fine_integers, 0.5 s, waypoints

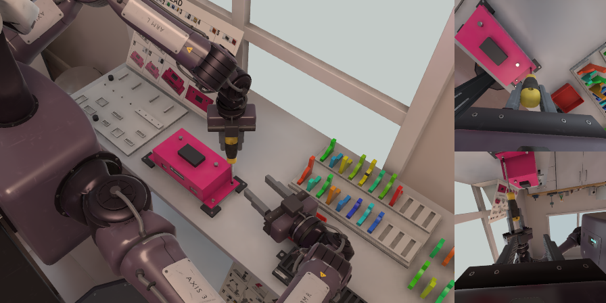R 374 -269 237, 14 99 -6, -99 14 4, 50. L 450 -113 189, 0 0 -100, 70 -71 0, 31. Base. Camera -76 -599 1038, 46 44 -77, 69 -73 0
37370,-26901,23673,-11211,13464,11148,5026,45046,-11303,18911,29048,11864,-54,3094,0,0,0

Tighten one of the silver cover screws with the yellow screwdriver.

37386,-26924,23673,-11209,13466,11148,5026,45331,-11149,18722,30867,-5774,-32,8,-2,1,1
